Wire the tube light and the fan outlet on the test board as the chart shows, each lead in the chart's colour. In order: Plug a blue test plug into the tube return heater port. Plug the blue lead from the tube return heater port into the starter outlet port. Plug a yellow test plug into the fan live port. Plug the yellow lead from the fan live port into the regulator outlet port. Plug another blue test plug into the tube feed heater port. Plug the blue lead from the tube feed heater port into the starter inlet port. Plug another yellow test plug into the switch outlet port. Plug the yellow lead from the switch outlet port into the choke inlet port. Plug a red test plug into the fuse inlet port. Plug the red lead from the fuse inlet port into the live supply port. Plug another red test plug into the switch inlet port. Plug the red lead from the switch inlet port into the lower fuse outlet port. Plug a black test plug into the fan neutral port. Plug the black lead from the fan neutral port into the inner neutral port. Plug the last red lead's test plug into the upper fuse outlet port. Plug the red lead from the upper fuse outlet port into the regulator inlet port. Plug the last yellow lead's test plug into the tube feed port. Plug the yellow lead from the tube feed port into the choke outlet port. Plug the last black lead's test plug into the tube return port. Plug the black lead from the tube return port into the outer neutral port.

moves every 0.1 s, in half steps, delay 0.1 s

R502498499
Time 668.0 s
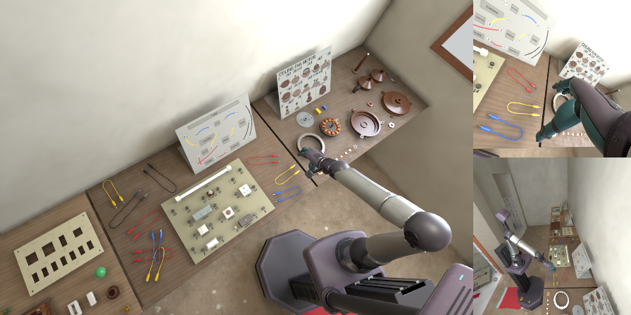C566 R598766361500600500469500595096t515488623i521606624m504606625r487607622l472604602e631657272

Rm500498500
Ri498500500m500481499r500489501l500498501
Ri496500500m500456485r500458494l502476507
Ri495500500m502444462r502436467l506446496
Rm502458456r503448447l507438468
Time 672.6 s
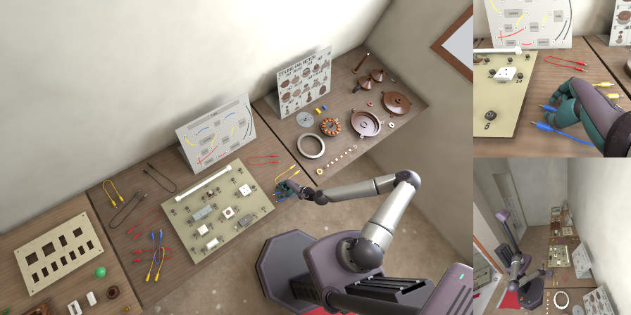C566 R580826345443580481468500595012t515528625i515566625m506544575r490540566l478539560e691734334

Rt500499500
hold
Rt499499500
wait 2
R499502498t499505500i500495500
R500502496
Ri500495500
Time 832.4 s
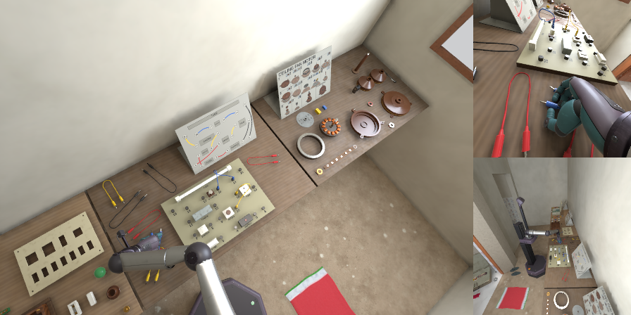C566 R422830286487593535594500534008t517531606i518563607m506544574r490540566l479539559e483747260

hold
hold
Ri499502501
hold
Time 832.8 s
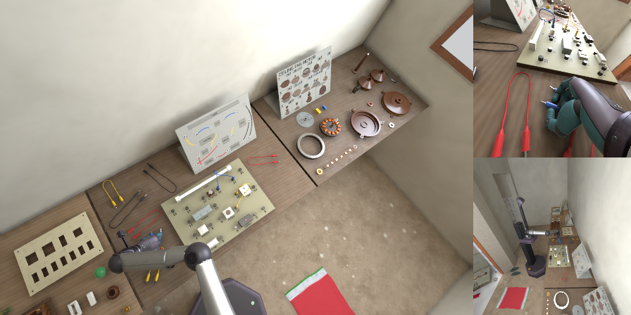C566 R422830286487593535594500534007t517531606i518562607m506544574r490540566l479539559e483747260

hold
hold
Ri499503501
hold
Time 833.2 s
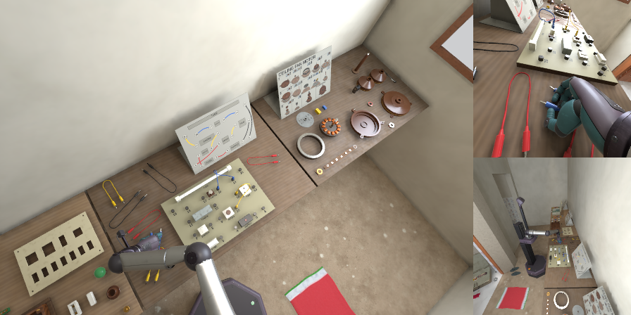C566 R422830286487593535594500534008t517531606i518563607m506544574r490540566l479539559e483747260

Ri499503502
R504502498503500501500
R504502498505498502500
R503502497506496504500
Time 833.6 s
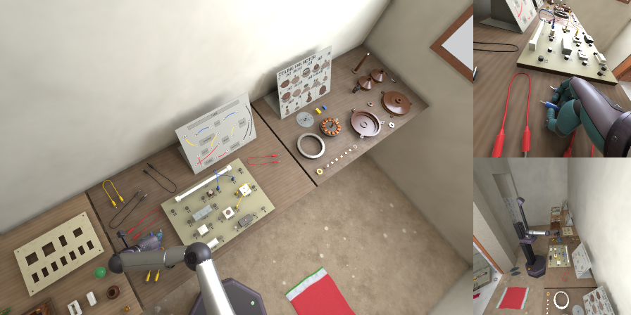C566 R422830286487592536594500534009t517531606i517565609m506544574r490540566l479539559e483747260

R501500497509494505500i500500499
R500496496509494505500i500499499
R500498496508494503500
Ri500499499
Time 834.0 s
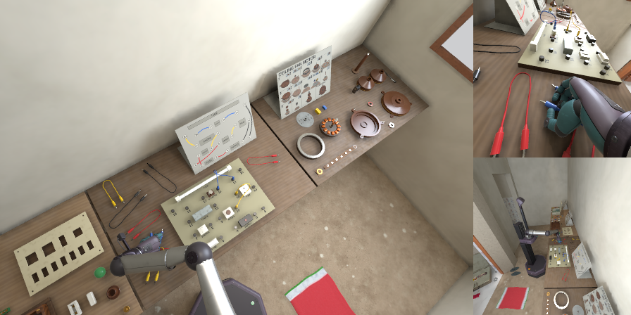C566 R422830286484590540593500537009t517530606i517565608m506544574r490540566l479539559e484746260

R502500499503498501500
R502500499
hold
hold
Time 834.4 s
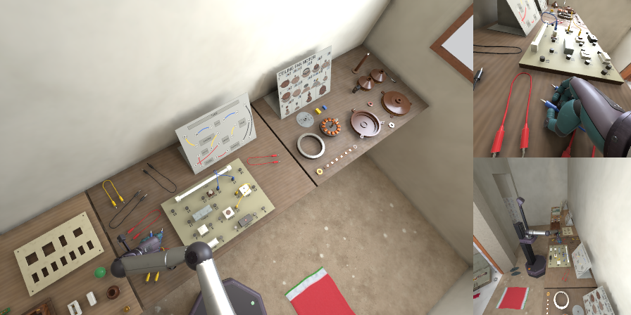C566 R422830286483590541592500538008t517530606i518564608m506544574r490540566l479539559e484746260

R502500499
hold
hold
hold
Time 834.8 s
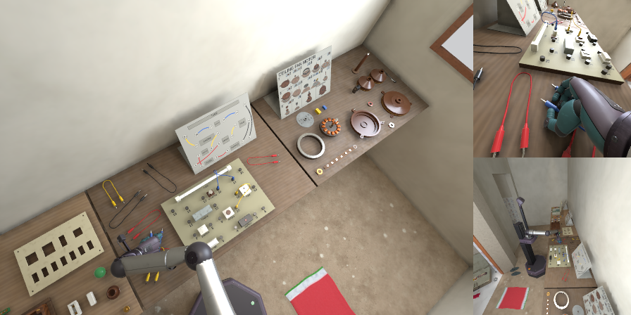C566 R422830286483590541592500538008t517530606i518564608m506544574r490540566l479539559e484746260

hold
hold
hold
hold
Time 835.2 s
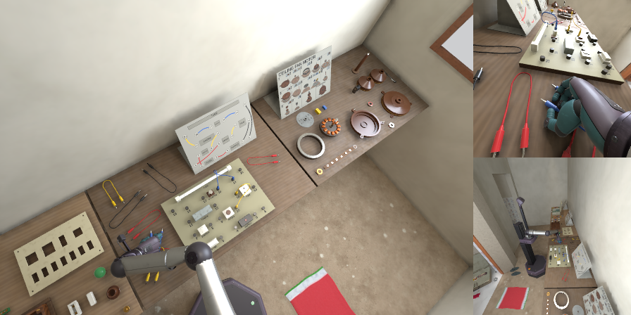C566 R422830286483590541592500538008t517530606i518564608m506544574r490540566l479539559e483746260

R502498499501504502500
R501498497501508502500
R499498498501514502500
R498500496500516500500e485518491
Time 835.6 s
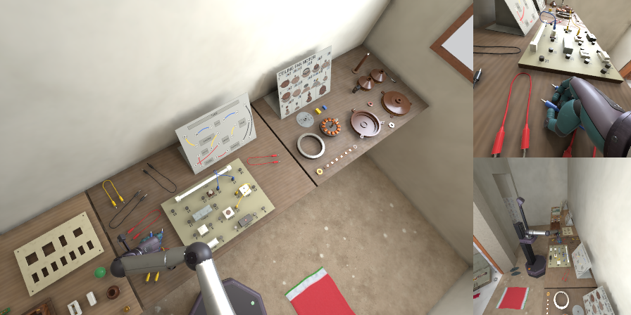C566 R421830286484590541594501535008t517530606i518564608m506544574r490540566l479539559e483747260

R499500498500518500500
R499500498502516499500
R500498500502514499500
R499498498500510500500
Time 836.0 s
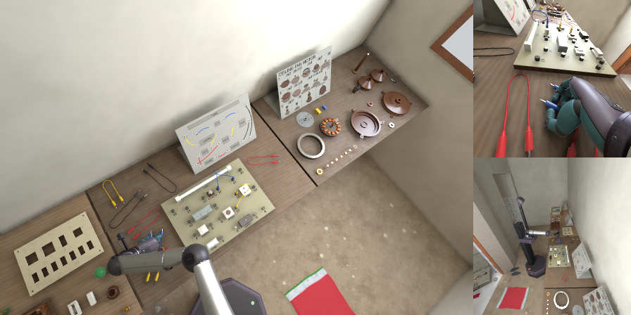C566 R421831286489589543597500526008t517530606i518564608m506544574r490540566l479539559e480749258

R501498497500506500500
hold
hold
hold
